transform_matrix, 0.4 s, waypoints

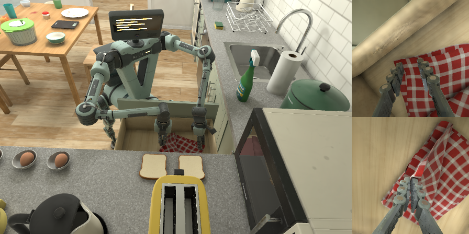R 520 -194 743, -1 -1 -100, 72 69 -1, 2. L 656 -12 698, 18 8 -98, 36 -93 0, 32. Camera 1059 -709 1686, -47 53 -70, 70 71 6
right matrix: -0.692 0.722 -0.009 0.520 0.722 0.692 -0.006 -0.194 0.002 -0.011 -1.000 0.743; gripper: 0.002
left matrix: 0.915 0.360 0.184 0.656 0.352 -0.933 0.076 -0.012 0.199 -0.005 -0.980 0.698; gripper: 0.032

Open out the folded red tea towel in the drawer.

right matrix: -0.692 0.722 -0.010 0.520 0.722 0.692 -0.006 -0.194 0.003 -0.011 -1.000 0.742; gripper: 0.000
left matrix: 0.912 0.360 0.196 0.657 0.352 -0.933 0.074 -0.016 0.210 0.001 -0.978 0.668; gripper: 0.036
